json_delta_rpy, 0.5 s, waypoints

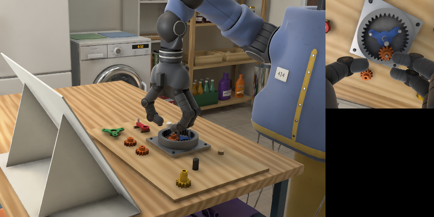R 674 46 72, 1 1 -100, -38 92 1, 37, tips 0 -30 158, 15 29 160, -15 29 160. Camera 1212 892 450, -50 -81 -31, -86 51 3

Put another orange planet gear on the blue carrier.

{"arm": {"position": {"x": 53.9, "y": -49.0, "z": 15.4}, "rotation": {"roll": -0.6, "pitch": 0.4, "yaw": -48.5}, "grip": 0.25, "thumb": {"thumb_x": 0.0, "thumb_y": -1.0, "thumb_z": 0.1}, "index": {"index_x": 0.0, "index_y": 1.0, "index_z": -0.1}, "middle": {"middle_x": 0.0, "middle_y": 0.8, "middle_z": -0.2}}}
